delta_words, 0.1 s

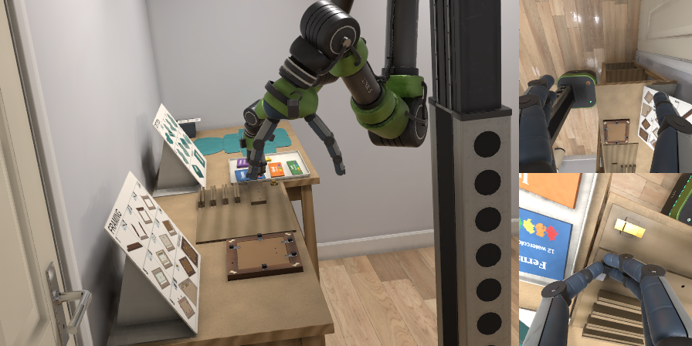R -78 649 2234, 3 100 0, 48 -1 -88, 3, tips 0 -11 144, 12 6 145, -12 11 147. L 29 310 1073, -2 100 -2, -100 -2 8, 126, tips 0 75 145, 12 -74 147, -12 -74 147. Base. Camera 1502, -3 28 96, 99 11 0

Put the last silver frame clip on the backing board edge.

R up 7 near 2 close 3t500503498i500500500m500494498 L right 0 B500500500
